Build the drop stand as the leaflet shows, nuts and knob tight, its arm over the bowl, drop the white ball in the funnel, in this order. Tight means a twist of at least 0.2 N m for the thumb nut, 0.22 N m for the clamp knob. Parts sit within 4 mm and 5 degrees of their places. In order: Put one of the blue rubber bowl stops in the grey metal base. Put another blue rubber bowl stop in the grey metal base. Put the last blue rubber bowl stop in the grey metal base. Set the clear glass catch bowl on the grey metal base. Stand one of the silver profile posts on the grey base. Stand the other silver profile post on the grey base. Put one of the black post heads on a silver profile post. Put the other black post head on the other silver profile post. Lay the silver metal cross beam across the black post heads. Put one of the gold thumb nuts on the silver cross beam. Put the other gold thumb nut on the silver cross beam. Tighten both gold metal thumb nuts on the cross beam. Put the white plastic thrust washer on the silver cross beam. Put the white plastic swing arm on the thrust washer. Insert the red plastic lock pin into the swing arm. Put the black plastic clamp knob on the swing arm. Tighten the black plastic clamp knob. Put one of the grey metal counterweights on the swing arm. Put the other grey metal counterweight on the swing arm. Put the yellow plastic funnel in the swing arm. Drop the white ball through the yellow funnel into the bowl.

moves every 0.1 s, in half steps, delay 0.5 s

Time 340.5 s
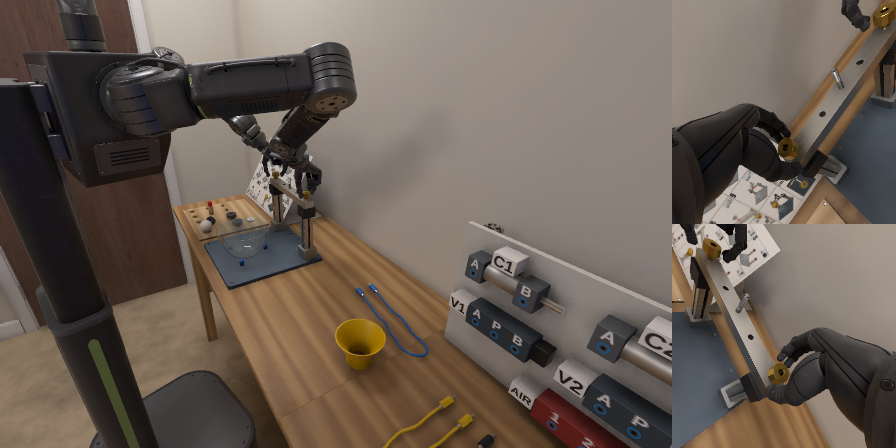C526 R478589489500600499544501590034t513516604i520563605m505563606r492534555l482533550e495507408 L447589538499600499405499468035t513484604i520437605m505437605r492466555l482467550e362506547

R500494502502424500500 L498500498500422500500e576478463
R498498498502408500500 L499500496500408502500e596458445
R499498496502388500500 L498498498502390502500e608448427
R496498499502372502500 L498496500502376502500e610458418
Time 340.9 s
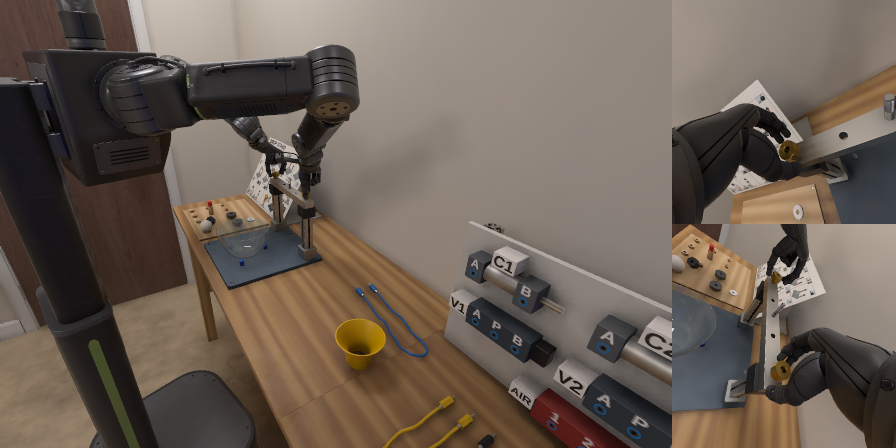C526 R478589488500600498488502599034t513516604i520563605m505563606r492534555l482533550e496506404 L447589538500600500437500422035t513484604i520437605m505437605r492466555l482467550e369511546

R496498501502370502500 L498496500502372502500e606470411
R493496503502402502500 L498494500502404500500e577480429
L498494498500444500500
hold
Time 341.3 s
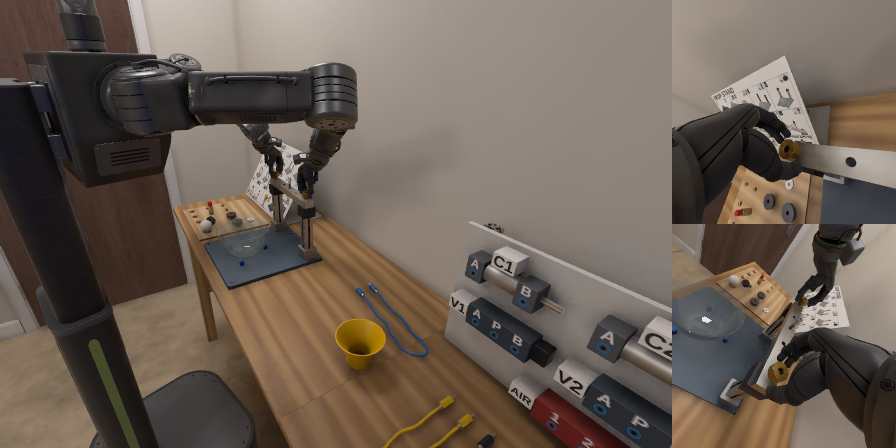C526 R479589489501600499448501585034t513516604i520563605m505563606r492534555l482533550e496514403 L447589538501600499478499402035t513484604i520437605m505437605r492466555l482467550e380508541

hold
hold
L498500500
hold
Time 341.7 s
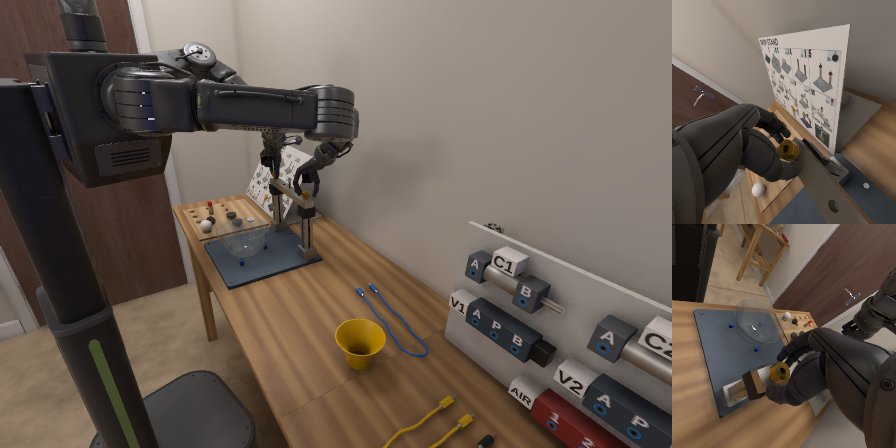C526 R479589489500600500406500533034t513516604i520563605m505563606r492534555l482533550e495522414 L447590539500600500543500410035t513484604i520437605m505437605r492466555l482467550e396502528

hold
R498500502
hold
hold
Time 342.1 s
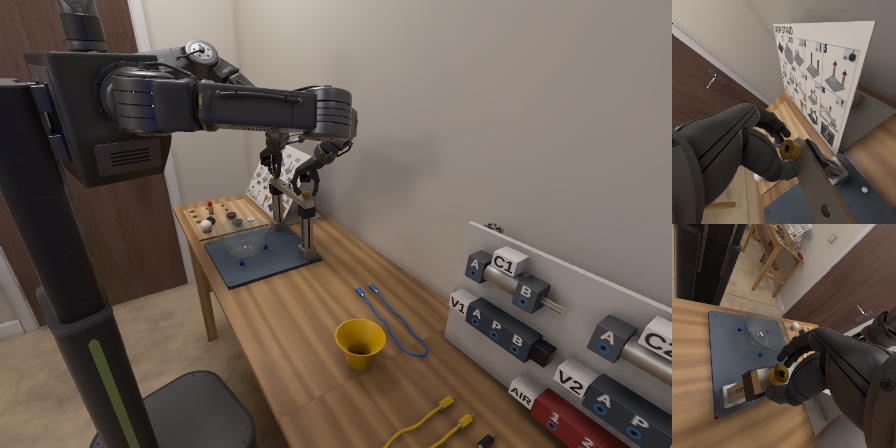C526 R478588489500600500403500524034t513516604i520563605m505563606r492534555l482533550e494522416 L447589538501600500552500414035t513484604i520437605m505437605r492466555l482467550e398501526

hold
R496500499t499505500i500495500m500494500 L496500499500502500500t500495500i500504500m500505500
R496500499500504500500t499510500i500490500m500489500 L496500501500504500500t500489500i500510500m500510500
R496500499500508500500t500504500i500498500m500498499e500494500 L494500499500508500500t500489500i500511500m500511500
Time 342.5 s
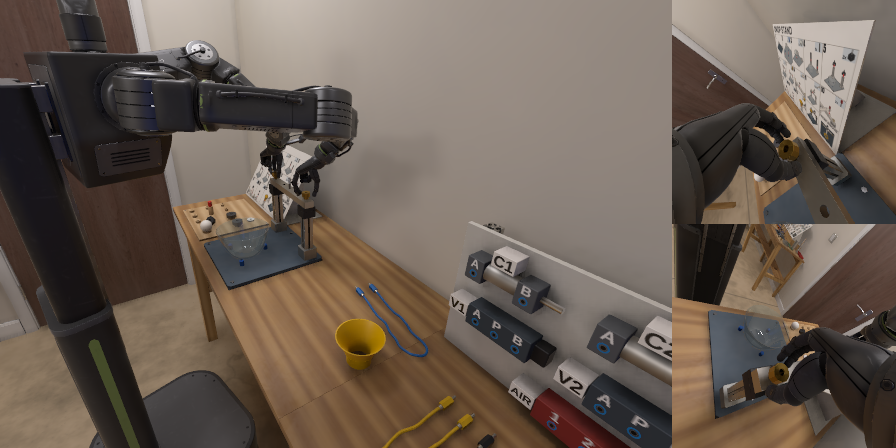C526 R479589489500600500403500524034t513516604i520563605m505563606r492534555l482533550e494522416 L447589538500600500552500414035t513484604i520437605m505437605r492466555l482467550e398501526

R496500499500516500500t501516496i499493498m500493497r500500499l500500499 L494500499500516500500t500495499i500501500m500502499
R498498500500530500500t503527489i498489496m500488494r500500497l500500498 L495500497500530500500t502483494i499505498m500506497r500500499l500500498
R498500500500550500500t504534483i498483494m499483492l501500498 L496500499500550500500t503470486i498512495m499512493r500500498
R498498500500582500500t504531484m499483492l501500498e510482445 L496498499500582500500t504466482i498518493m499517492l501500498e463480527
R498498500500608498500t504532484i498482494m499480491r500500498l501500498 L496498499500608500500t503468483r500500498l501499498e435496553
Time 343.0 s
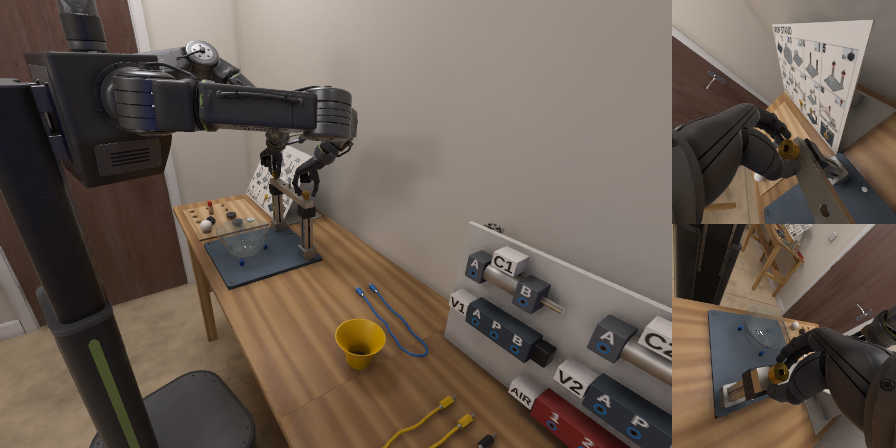C526 R479589489500600500403500524029t513518604i520560605m505560606r492534555l482533550e494522417 L447589538500600500551500414030t513482604i520439605m505440605r492466555l482467550e398501526

R496498499500614500500r500500498 L496496499500614500500t503468484i497520493m500518492r500500498
R494498499502606500500r500500498l500500498 L496496499500604498500t502469484r500500498l500500498e419514562
R496498501502594500500t506532483r500500498l500500498 L496498499500594498500r500500498l500500498e418524558
R496498499502586500500e494434507 L498498500500586498500e414538557
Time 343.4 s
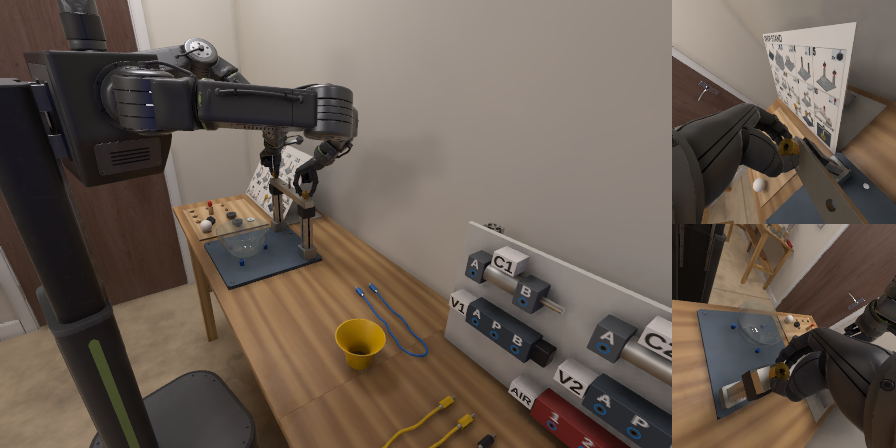C526 R478589490500600500408500539017t513526603i520556604m505557605r492534553l482533548e495521414 L447589538500600500538500407018t514474604i520443605m505445604r492466554l482467549e397500527

R494498499502578502500r499500498l500501498e498476498 L498498500500582500500t500468483m502516492r500500498l500500498e413544553
R492498498502576502500e503532476 L498496502500578500500e416544545
R494498499502578500500e506564471 L498496500498578500500r500500498l500499498e422540536
R500498500500596498500t506531484i495483493r500501499l500501499 L498498500498594498500
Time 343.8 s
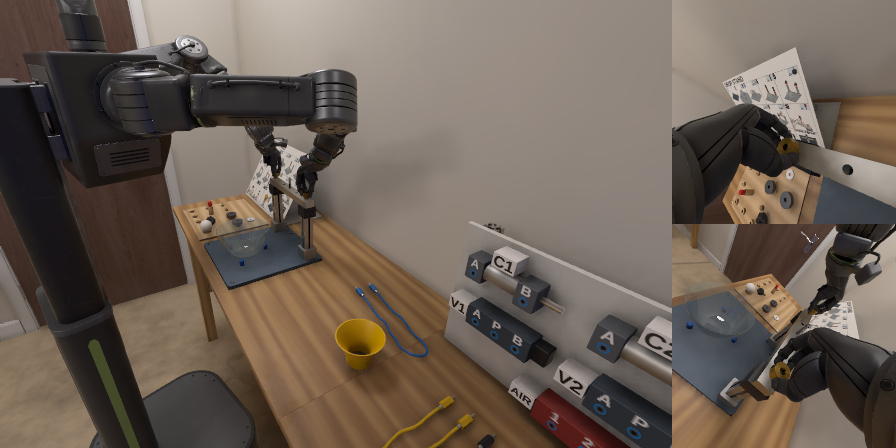C526 R479589489501600499445501584015t511527603i522554605m503554604r492534551l483533546e496514405 L447589538500600500480500402016t515473604i519444605m503446604r492466552l482466547e386498535

R502498500500616498500t506530485m502483492 L496498499498614500500e427518523
R502498500502618498500 L496498501500616498500t500468483r500499499l500499499e443514516
R500498502502606498500e497528553 L496498501498604498500
R500498502502590498500 L499498504498588498500e500484498
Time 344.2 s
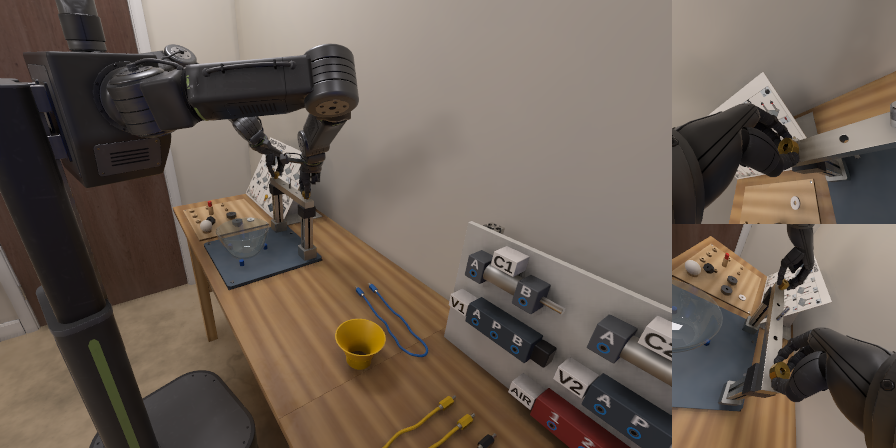C526 R478589489500600499483501599014t511527603i522554605m502554605r492534549l482534544e496508403 L447589538500600500442500419016t515473604i519444605m503447604r492466550l482466545e373504544

R500498500500582498500t505530485r500501499e490498574 L502496502500580498500t499468484m501516492r499499499
R498498498500584498500e485480587 L503496503500582498500
R498498500498590500500 L502498500500588498500
R496498499498598500500e460406628 L498498500498596498500t500469484i499518493
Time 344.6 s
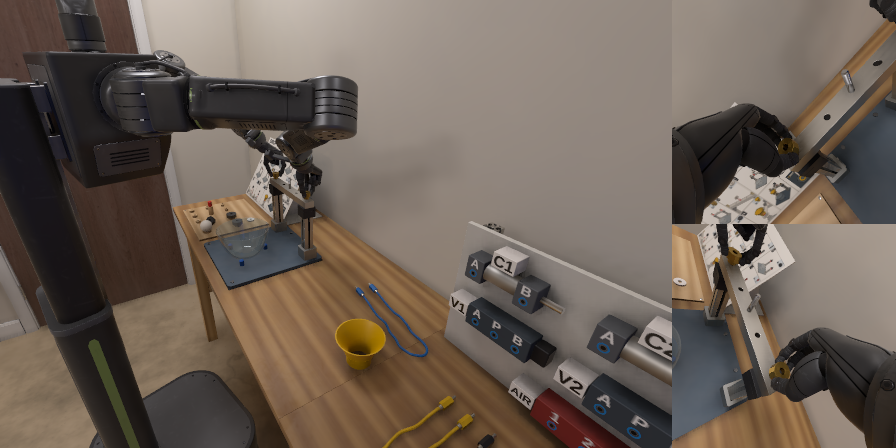C526 R478589489499600499544501590015t512527603i520555605m504555605r492535548l482535543e496518403 L447589538498600500405498468016t514474604i519444605m503446604r492466548l482465543e362508548

R498498500496612499500e434382649 L496498499497612497500t501470485m502515492
R503498497497628497500e413384655 L497496497496628499500t501471486i498516494m502515493
R505498497497640497500e406414637 L498496498496640499500t502472487i496514495
R505496497497638497500e412446612 L501496496496636499500t504473488m499516493e619532454
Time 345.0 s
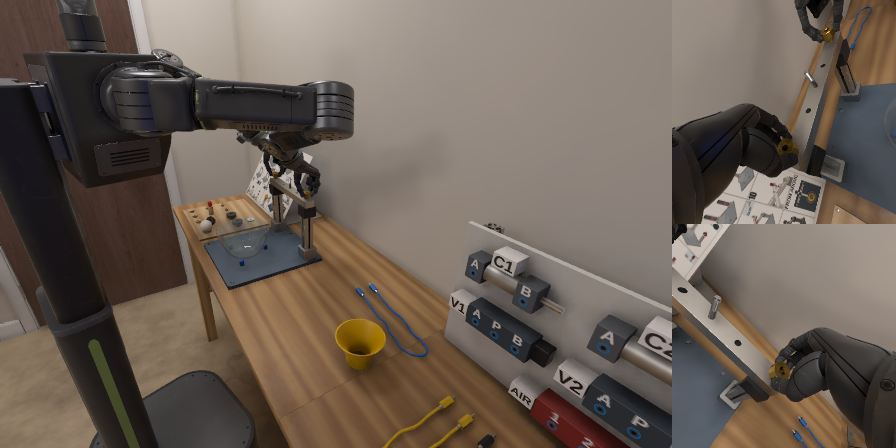C526 R478589489499600501578500563015t512527603i520555605m504554605r492535547l482535543e495519413 L447589538499600501401498511016t513474604i519444605m503446605r492465547l482465542e360508548

R502496498498602498500 L501496494498600500500t506474488
R501496496498558500500
Lt508473489i498514495
Rt503527488i497483494m500485493r500501500 L497496495t509471487
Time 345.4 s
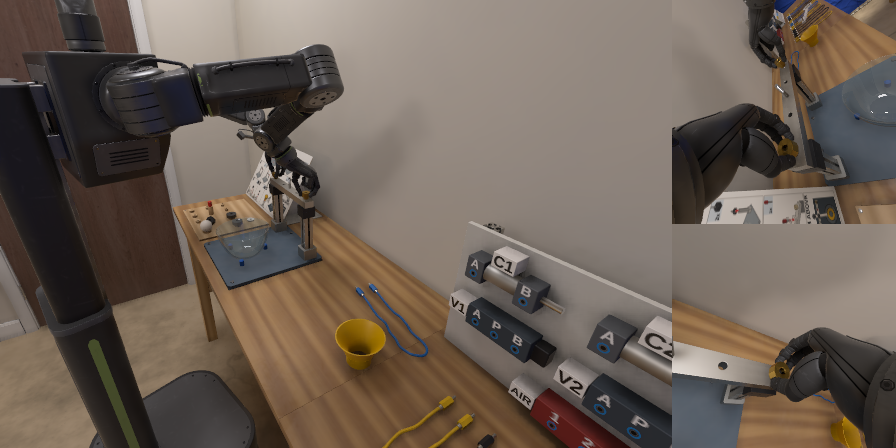C526 R477589490498600501599502513015t512527603i520555605m504554605r492536547l482535543e487504434 L447589539499600502421498562016t509474603i522446604m505445605r491464547l482465542e362522548

Rt502520492i498487495m501489494 L497496497500502500500
hold
R498498498 Lt509470486i497515494
Rt502522492i497487496
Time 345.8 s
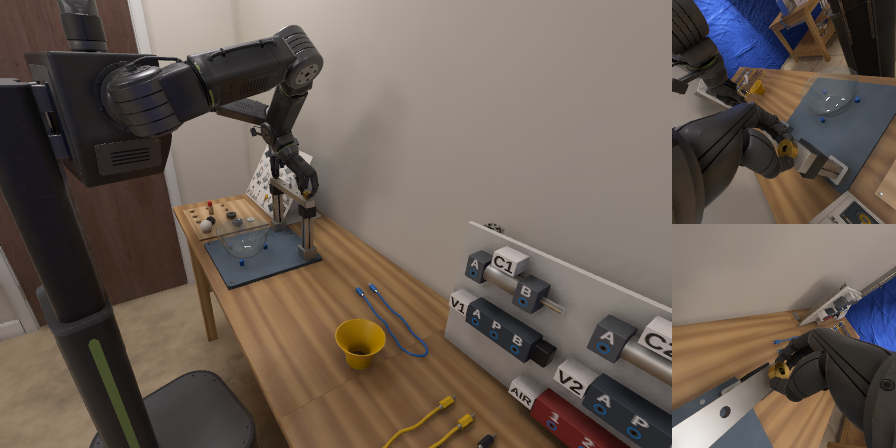C526 R478589490500600501583500444016t513526603i520555605m504554605r492536547l482535543e476497448 L447589539501600500481501598017t507474603i520446605m506444605r491464547l482465542e377526542

hold
Rt502523491i496486495m500488494 L497496495t510469485m498517492
R499496496e495496503 L497494493
R499496494
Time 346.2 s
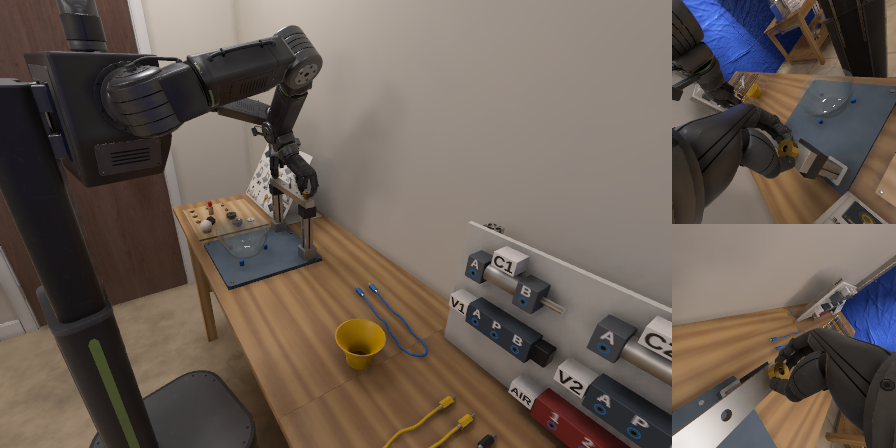C526 R478589490499600500582501442016t513526604i521555605m505554605r492536547l482535543e476497448 L447589539501600500483501599017t508474603i520446605m507444605r491464547l482465542e377526542

hold
L499494496t509468484i498517493m498517492
hold
Lt508467483i498518493
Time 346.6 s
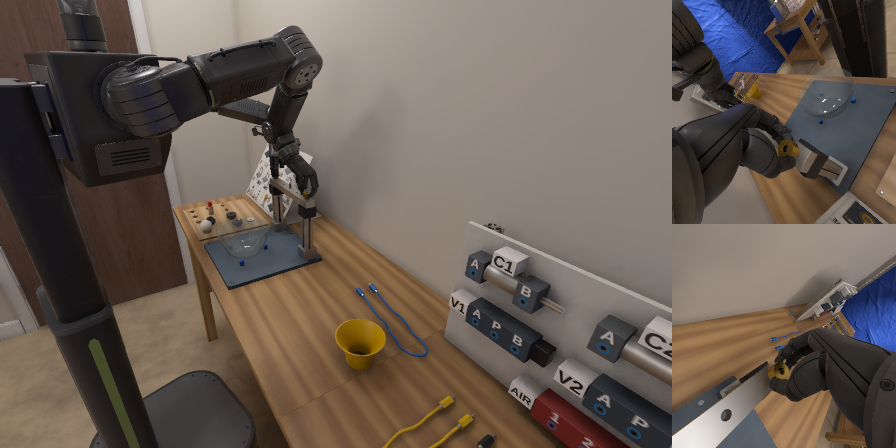C526 R478589490499600500582501442016t513526604i521555605m505554605r492536547l482535543e476497448 L447589539500600500483501599017t509475604i519446605m506445605r491464547l482465542e377526542

Lt505468484
Rt502519493i498488496m500490495 Lt502478491i498513496m501510495
R498496498500490498500t501507498i499496499m500496498 L497496497502490500500t500491498i499505499m501504499
R498496498500476498500t500499500i500501500m500501500 L497496497502474500500t499500500i500499500m500499500
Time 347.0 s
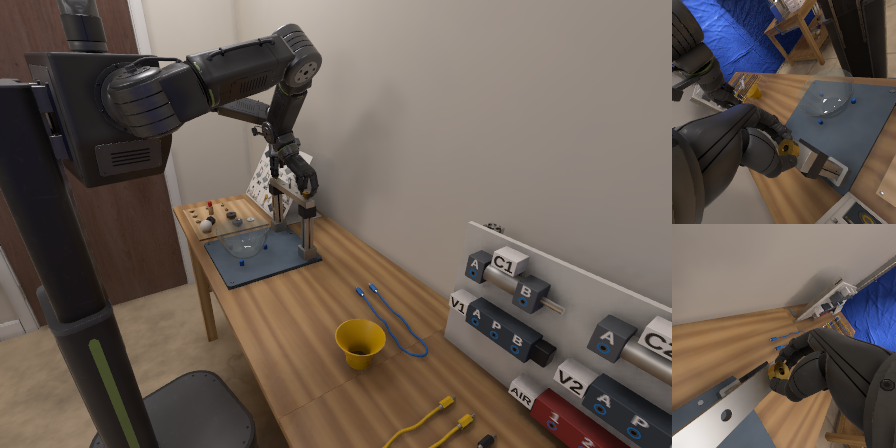C526 R478589489499600500582501442016t513526604i520556605m505554605r492536547l482535543e476496448 L447589538500600500483500599017t512475604i519445605m505445605r491464547l482465542e377526542

R498496498500440498500t500499500m500501500 L496496499502440500500t500501500m500499500e452486522
R498498498500406500500t500499500i499502500m500502500 L496496499500406500500t500501500i500499500m500498500
R497498497500380500500t499499500i500502500m500503500e532480448 L496496499500380500500t501501500i500498500m500498500e411464532
R497498495500372500500t499495500i500505500m500505500r500500501l500500501e549494427 L497496497498370498500t500505500i500495500m500495500r500500501l500500501
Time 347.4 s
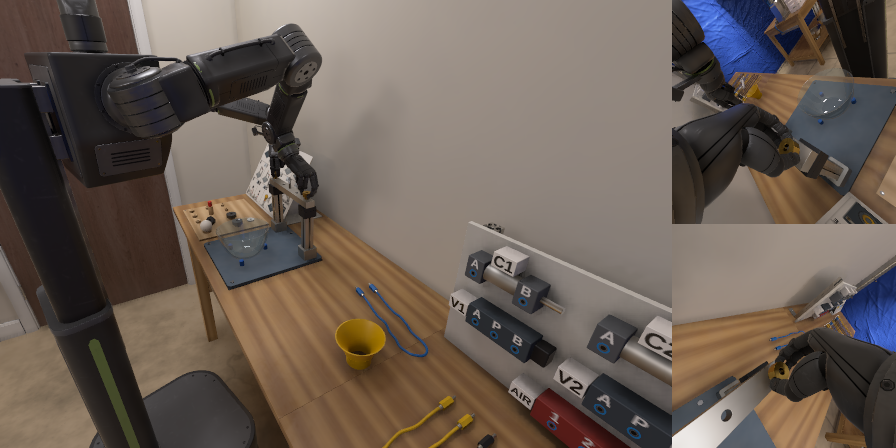C526 R478589489499600500582501442016t513526604i520556605m505554605r492536547l482535543e476496448 L447589538500600500483500599016t516474604i520444605m503447605r491464547l482465542e377526542

R497500495500378500500t498493500i500505500m501506500r500499504l500500502e563518407 L499496496498378498500t499507500i500493500m501493500r500500503l500501503
R499500496502390500500t499494500i499503500r500499503l500499502e567536398 L501498494499390496500t498506500i500496500m501493500r500503504l501503503
R499500496502402500500t500497500r500498505l500498505e567550390 L501498494499402496500i500499500m501497500r500501505l500501503
R501498496502416500500r500500503l500499503e555550399 L499498496499416496500i500501500m501500500l501502503e544384475
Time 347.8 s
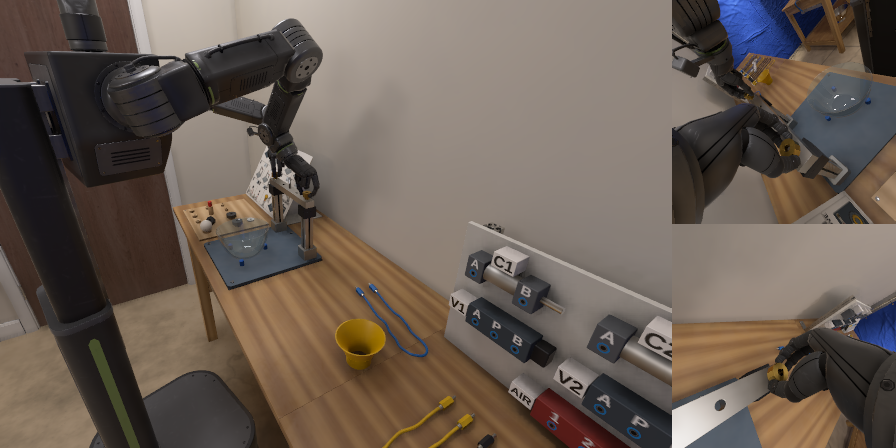C526 R478589490500600500594500466021t514523604i520557605m505556605r492536547l482535543e476493447 L447589538500600501458499591021t515477604i520443605m503445605r491464547l482465542e370524545

R501498496502430500500r500500503l500500503e542546411 L495496495498432498500r500500503e540416476
R498498498502438500500r500500502e531542423 L495496493496442499500r500501502l501501502
R498500498502444500500e523540431 L495498495498444500500r500500502e481538512
R498498500502438500500l501500501e519538431 L497500497498438500500l500500501e469568520
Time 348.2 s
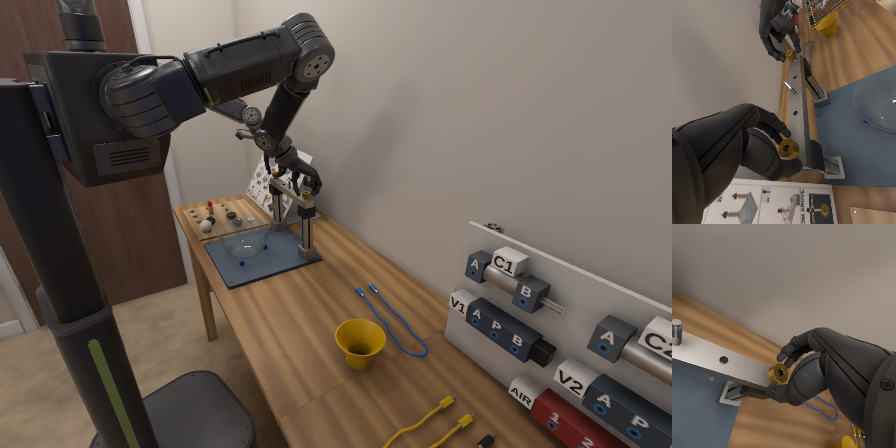C526 R478589489500600499597500526032t513517604i520562605m505562605r492536549l482535544e485494434 L447589539499600501413498550032t514482604i520437605m504438605r491465549l481465544e360514549

R498500500500418500500r500499501l501499502e517546424 L500498502500416498500r500500501
R498500498500398500500l500500501e512540425 L500496502500396498500r500500501l500500501
R501500496502392500500l500500501e509526441 L502496500502390498500
R501498494503400503500e502496474 L502496498502398498500l500499501
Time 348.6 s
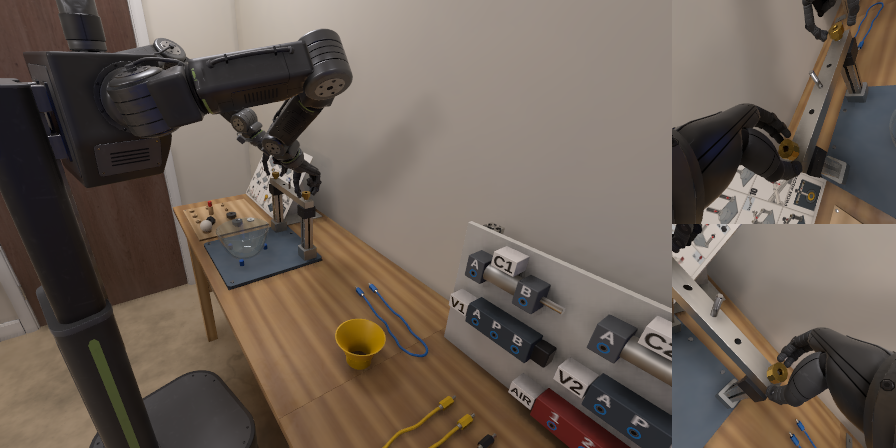C526 R478589489500600499575500567034t513516604i520562605m506563605r492535553l482533548e492501419 L447589538500600501400500506035t513484604i520437605m505437605r491466553l482468548e364499546

R501496496503410503500e496466507 L500496498502408498500e562512481
R502496502504420501500e497482514 L498500500502418500500
R501494506504424501500e502526500 L496500499500422500500e567494476
R501496504502426500500 L496500499500426500500e572478469
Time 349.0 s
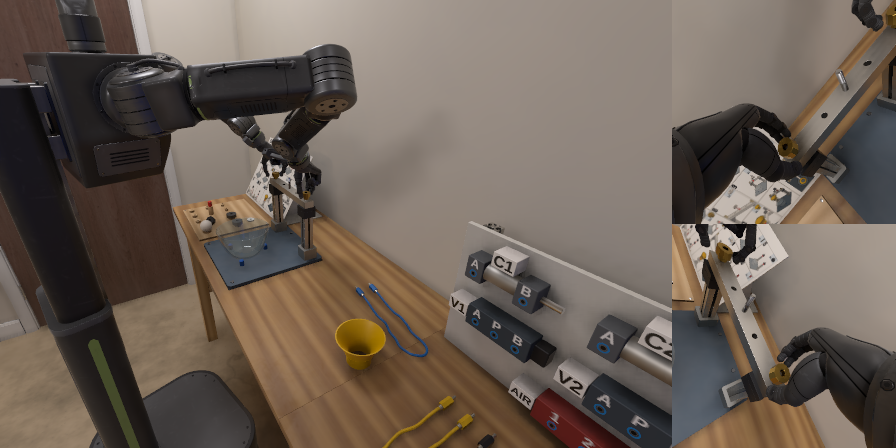C526 R477589489500600498536502593034t513515604i520562605m506563605r492534555l482533550e495508407 L446589538499600499408499460035t513484604i520437605m505437605r491466555l482468549e361510548

R498498500502420500500 L497500495500420502500e583462459
R497498497502402502500 L499498496502404502500e601450440
R497498497502384502500 L498498498502386502500e613452424
R496498499502370502500 L500498500502372502500e616454409
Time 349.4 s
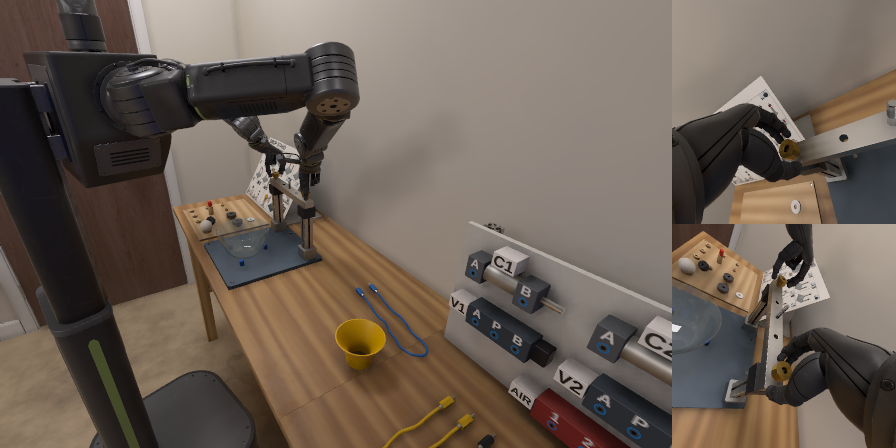C526 R478589488500600498488502599034t513515604i520562605m506563605r492534555l482533550e495505404 L447589538500600500438500422035t513484604i520437605m505437605r491466556l482467550e369513546

R496496501502378502500 L500496500502378502500e602466410
R495496503502416502500 L500494500500414500500e572478432
R494496501500456500500
R494498499 L497494497500484500500
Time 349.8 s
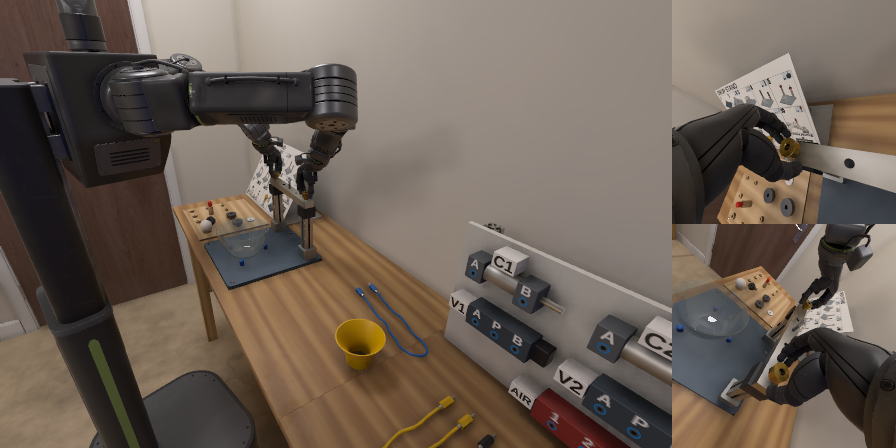C526 R478589489501600499442501582034t513516604i520562605m506563605r492534555l482533550e496515404 L447589538501600499484499401035t513484604i520437605m505437605r491466556l482467550e381508540

R494498499500496498500
hold
hold
hold
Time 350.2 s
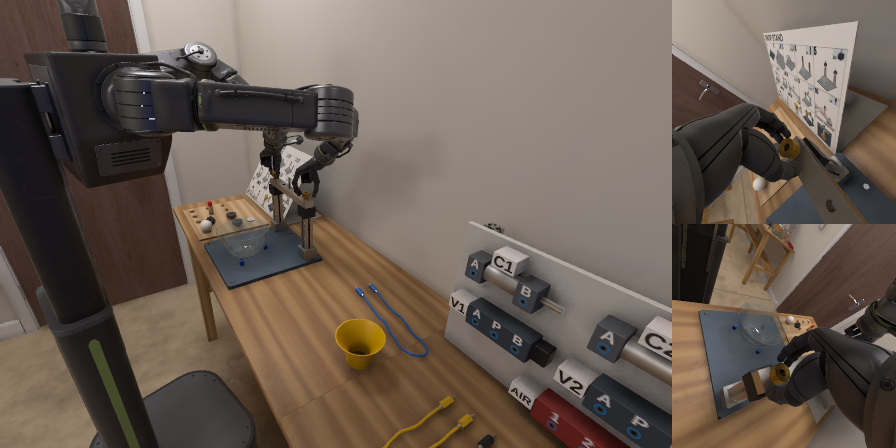C526 R479589489500600500406500534034t513516604i520562605m506563605r492534555l482533550e494521415 L447589538500600500542500409035t513484604i520437605m505437605r491466556l482467550e397502527

hold
L498500502
R496498501 L495500503
L495502503
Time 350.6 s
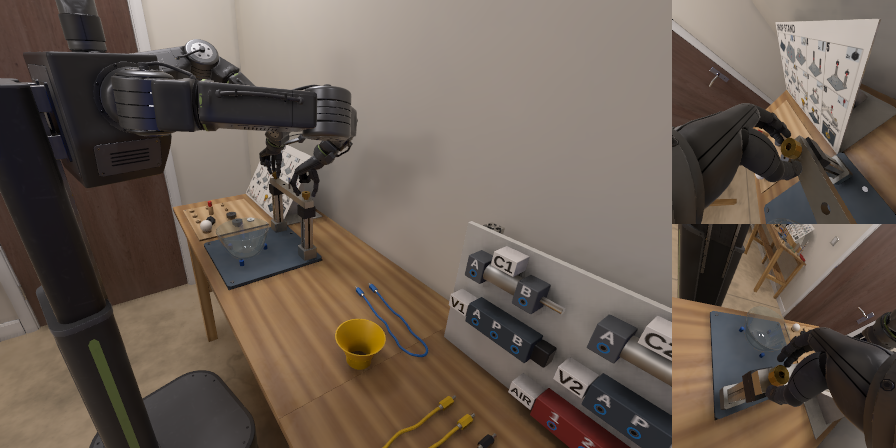C526 R478589489500600500403500522034t513516604i520562605m506563605r492534555l482533550e494522417 L447589538500600500553500415035t513484604i520437605m505437605r491466556l482467550e398501525

hold
R498500500
hold
hold
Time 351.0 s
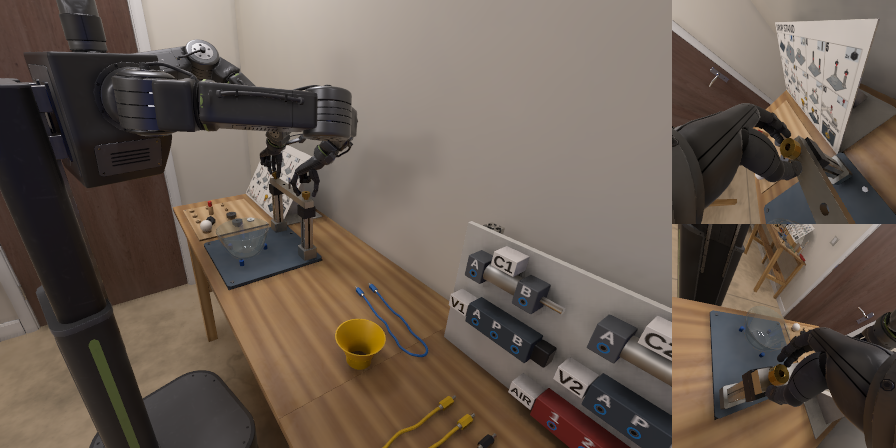C526 R478589489500600500403500522034t513516604i520562605m506563605r492534555l482533550e494522417 L447589538500600500553500415035t513484604i520437605m505437605r491466556l482467550e399501525

R498498500500502500500m500499500 L498498498500502500500t499499500i500501500m500501500
R498500500500504500500t500506500i500494500m500493500 L498500498500504500500t499494500i500506500m500507500
R498500500500510500500t500511500i500489500m500489500 L498500500500510500500t500489500i500511500m500511500
R498500500500516500500t500506500i500494500m500495500 L498500500500516500500t501491498i500504499m500504498r500500499l501500499
R498498500500530500500t501510498i500497499m499496498l500500499e504492480 L498498500500530500500t501500500i500501500m500501500r501500500l501500500
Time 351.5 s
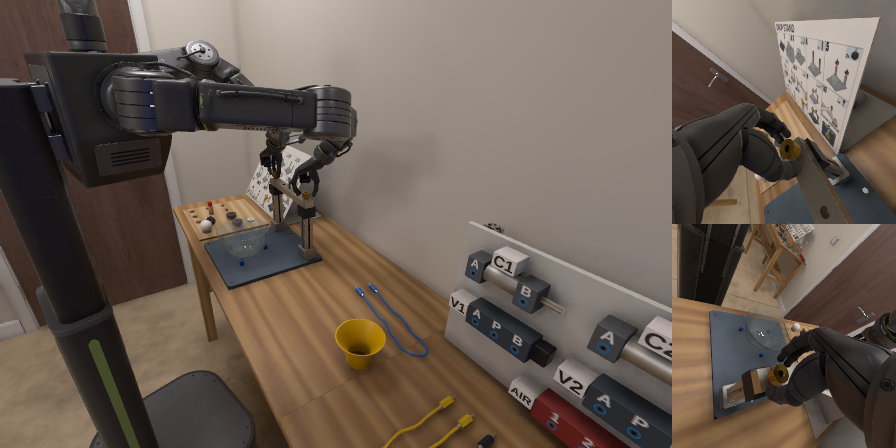C526 R478589489500600500403500522034t513516604i520562605m506563605r492534555l482533550e494522417 L447589538500600500553500415035t513484604i520437605m505437605r491466556l482467550e398501526

R498498498500548500500t502523492i499492497m499490495r500500498l500500498 L496498499500548500500t501493498i499505499m500504499
R498498498500582498500t504534483i498484494m499483491 L496498499500582500500t501479493i498514496m500512496r500500498l500500498e458482534
R498498498500610498500t504533483i498484494m499482492r500500497l501500498 L496498499500610500500t503466484i498520493m499518492e427504564
R496498499500616500500t505533483i497482493m499480491l501500498 L497498497500616498500t504464482i498520492m499517492r499500497e415514571
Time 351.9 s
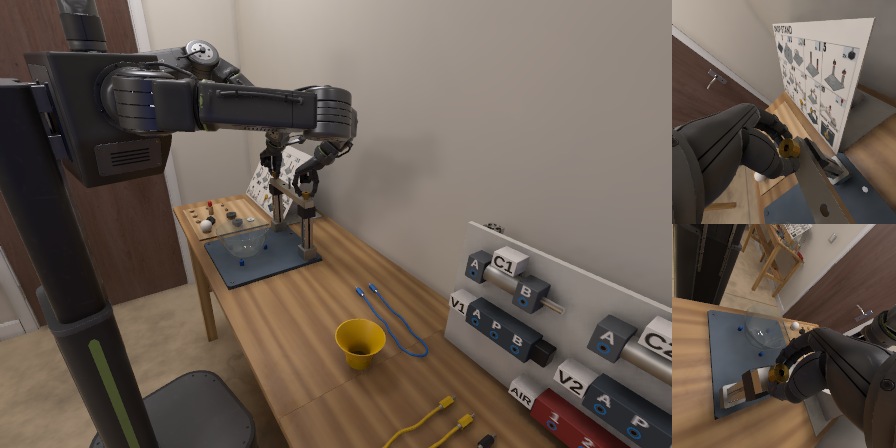C526 R478589489500600500403500524024t513520604i520557605m506557605r492534555l482533550e494522417 L447589538500600500551500414024t512479604i520443605m505443605r491466556l482467550e398501526

R496498499502610500500t504532484r500500498 L497498497498608498500r500500498l501500498e414522567
R496498501502598500500r500500498l500500498 L498498500498598498500i496520492r500500498e413526559
R496498499502588500500t503533483m504483492r500500498l500500498e490416518 L498498500500588500500r500500498l501500498e414534555
R495498497502578502500e494460507 L498498500500582498500t504468484i495519493m500514493r500500498l500500498e416540549
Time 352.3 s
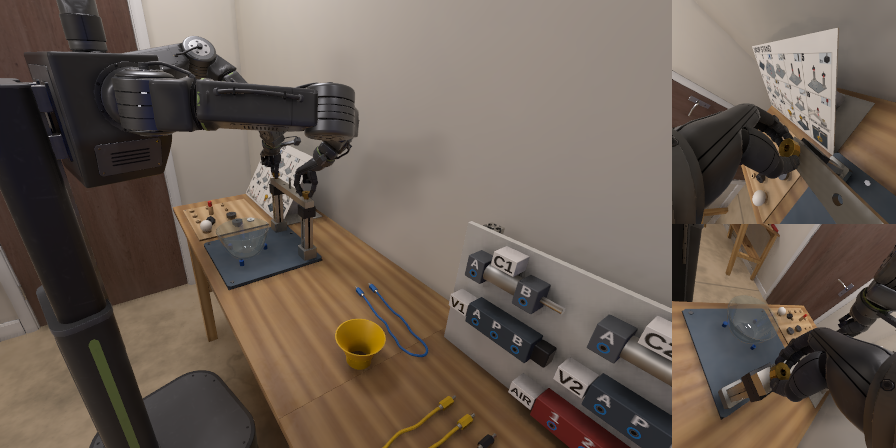C526 R479589489500600500416501554016t513526603i520554604m505556604r492534553l482533548e495520411 L447590538499600500522500402018t513476604i519445605m505447604r492466554l482467549e396499527

R493498496501572504500t501533483r500500498l500500498 L498496500500576498500t503470486i495518493m501513494r500500498e424534539
R496500499502572502500 L498496500500572498500t503472488i496517494m501512494r500500498l500500498e430532532
R500498500502590500500 L498496500500588500500t503473489m501512495r500499498e431522526
R502498500500612498500t501533483i499484494r499501499l500501499 L496498499498610500500t502475489i497516494m500512494l500499499e432518522
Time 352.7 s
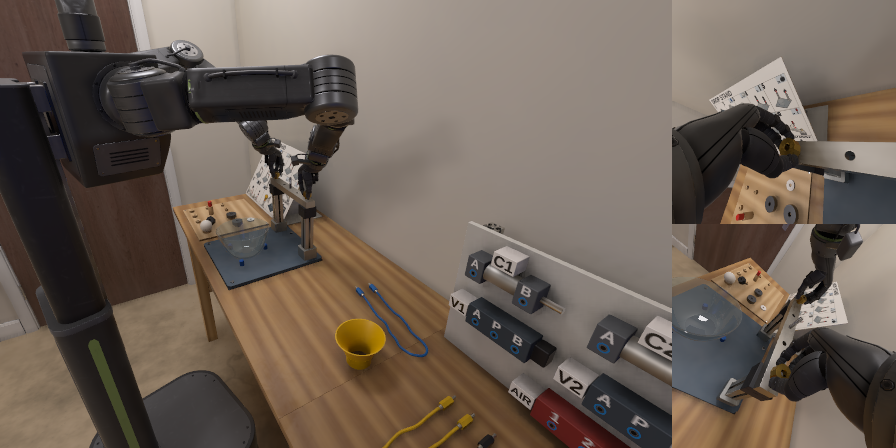C526 R479589489501600499457501590015t515526604i518554604m500553604r492533551l483533547e496510404 L447589538500600500468500405015t513475604i522446605m504448604r492466552l483467547e382501538

R502498500502618498500 L496498499498616500500t502475490i496515495m500511495e446504515
R500498502503606497500 L496498499498604498500t502476491m499510495r499499499
R500498502502590498500e494524556 L498498502498588498500l500499499e503476497
R500498500500582498500t501532484r500501499l500501499e492506566 L500498502500576498500t502475490
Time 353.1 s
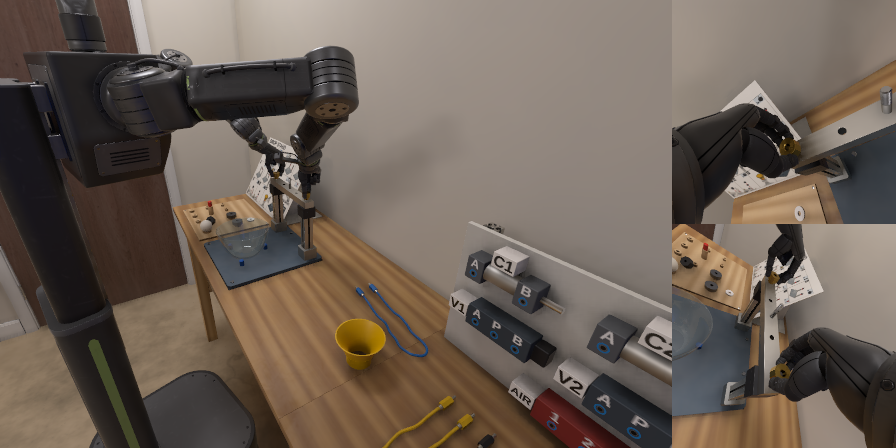C526 R478589489499600499503501600015t514525604i518554604m503554605r492533549l482533544e496508403 L447589538500600500427500432016t513475604i521445605m505448605r492466549l482467544e370506545

R500498498500582500500e486486581 L502498502500578498500
R498498498498586500500t501531485i498486495m501483492r500501499 L502498500500584498500t503473488i498516494m501511495r500499499
R498498498498592500500e465436611 L498498500498592498500t503472487i498518493m500512494
R497500497498604500500t502530486r500501500e444404635 L496498499496606499500
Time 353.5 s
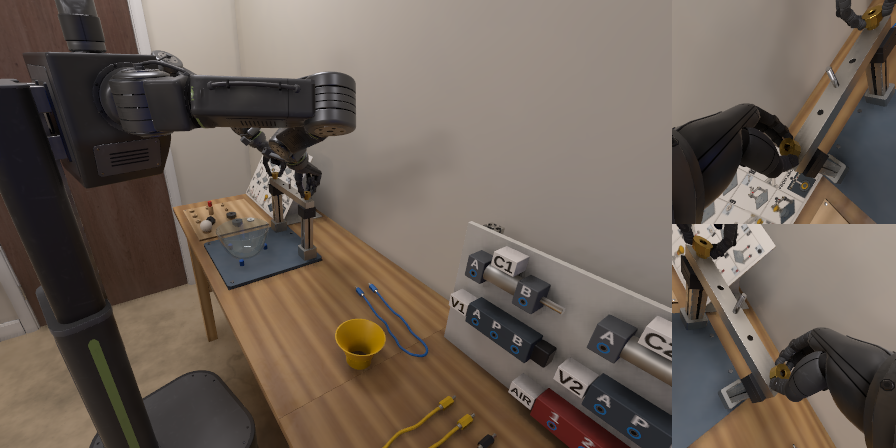C526 R478589490499600500559500580015t513526604i519553604m503554605r491534548l482534543e496516406 L447590538499600500401499487016t513475604i520445605m505448604r492465548l482466544e361507548

R501498496498622498500t504529486i498487495e420384650 L496498499496622499500
R503496495497636497500t505529487m499482492e408408641 L497496497496636499500t502472487m501513494
R503496495498644498500t505529487m499483492e408440619 L499498496498642500500t502471487i498520492m501514493e619538454
R501496496498614498500t505530486e431468583 L499496496498614500500i497521492
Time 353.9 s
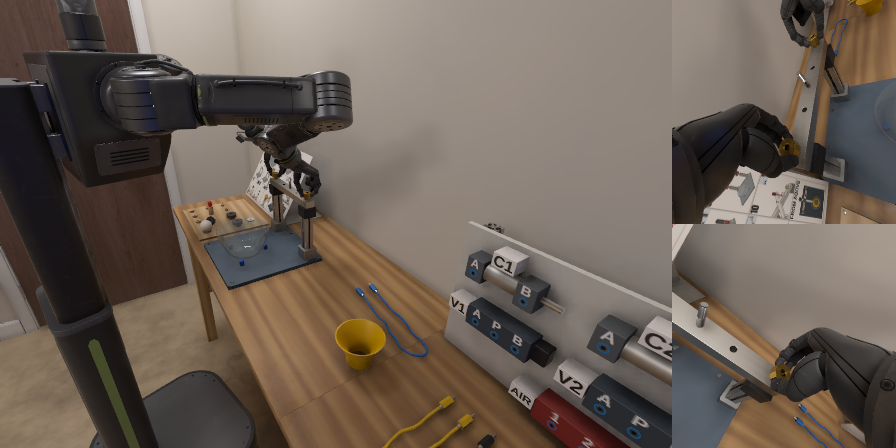C526 R478589490499600501589501545016t511526604i519553604m505555605r491535547l482535543e494516417 L447590538499600501405498531016t513475604i519445605m505448605r491464547l482465543e360510548

R501496496500570498500 L499496496498570500500t502472487
Ri499489496m498484493 L497496495t502473488
Li498520492
hold
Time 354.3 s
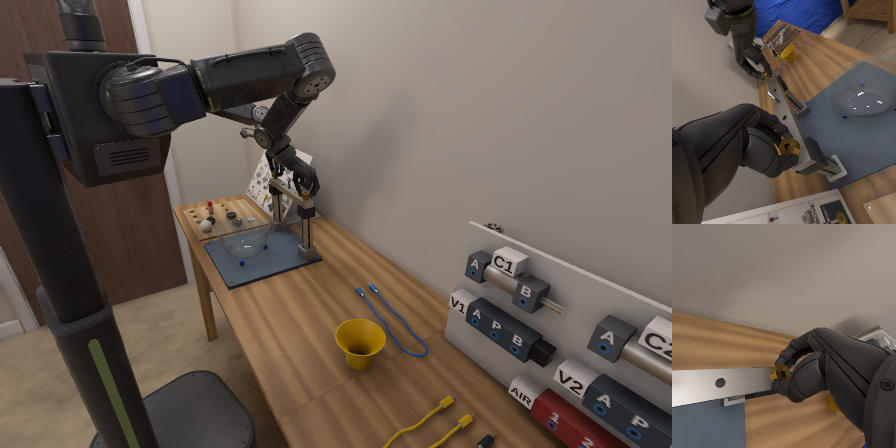C526 R478589490499600500599501489016t510525604i519552604m506555605r492536547l482535543e484501439 L447590539500600501437499578016t514474603i520444606m504447605r491464547l482465543e365523547

R497498497t506530486
R498498498500498502500t505526490i498491497m500486494 Lt502477490i497517494m500513494
R499498496500490502500t502511497i499496499m500494498 L497496497502492500500t501490497i499507498m500505498
R499498496500476502500t499500500i500500499m500501500 L497496497502478500500t501500500i500499500m499500500
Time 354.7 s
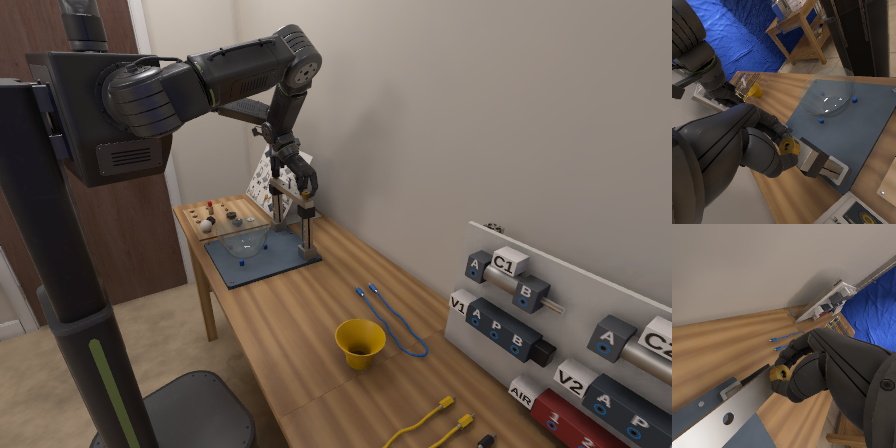C526 R478589490500600500581500442016t510525604i520552604m505555605r492536547l482535543e475496449 L447590539501600499483501598016t513474603i519444605m505447605r491464547l482465543e377526542

R499498496500442500500t499499500i500501500 L497498497502444500500t500501500m499499500e458488522
R498498498500408500500t499499500i500502500m500502500 L497498497500408502500t500501500i499498500m500499500
R498500498500380500500t499499499i500502500m500503500e532480450 L497498497500380500500t501502500i499498500m500498500
R497500497500368502500t499497499i500504500m500505500e546490428 L497498497498368500500t501504500i500496500m500496500e416452529
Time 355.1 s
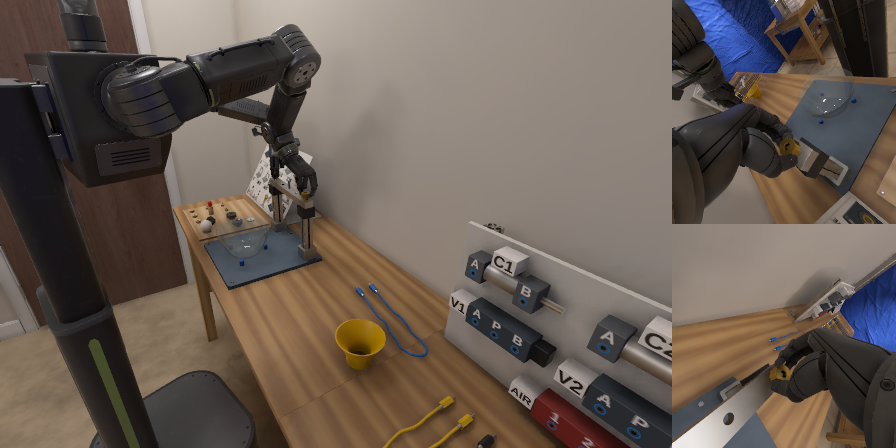C526 R478589490500600500581500442016t510525604i520552604m505555605r492536547l482535543e475497449 L447590538501600499483501599016t512474604i520444605m506447605r491464547l482465543e377526542

R497500495502374502500t500494499i500507501m500506500r500498502l500499501e561510409 L499496496498374498500t501508500i500493500m500493499r500502502l501502502
R497498497502384502500t502495500i500507501m501504500r500498505l500498505e568532396 L501496494498386498500t500506500i500496500m501493499r500502505l500502504
R497498497502398500500t502497501i500504501r500499504l500499503e570550388 L504496493498400498500i500499500m501497500r500501504l500501503
R498498498502416500500t502500501i500502500r500500503l501499505e557552400 L501498494498420498500r500500503l500500505
